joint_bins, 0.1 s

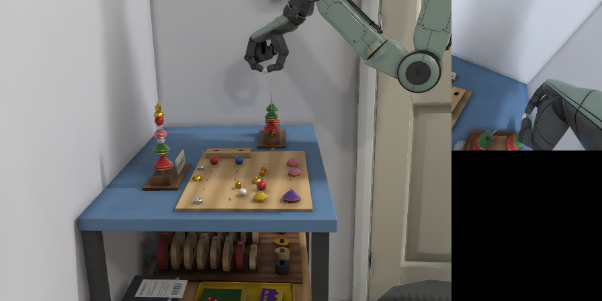R joints 10 6 129 -3 -94 4, 561 -77 957, 6 -1 -100, 96 -26 6, 3, tips 22 40 128, 25 69 130, 8 54 77, -13 52 68. Torso joints 655. Base. Camera 276 1308 1155, 27 -92 -29, -96 -27 -4

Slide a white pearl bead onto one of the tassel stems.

136 128 127 133 129 122 0 128 128 128 128 128 128 128 128 128 128 128 128 128 128 128 128
